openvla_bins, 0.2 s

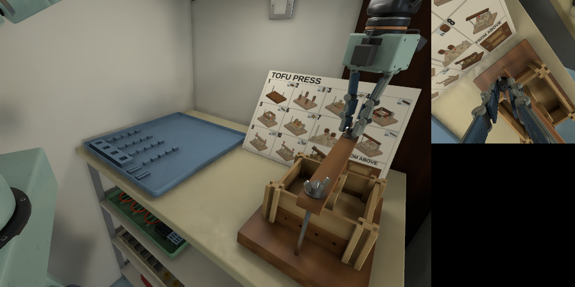R 308 -42 479, -1 88 47, 45 42 -79, 17. Base. Camera 382, 2 -89 -46

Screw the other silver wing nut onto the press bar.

128 128 128 128 129 129 20 128 128 128
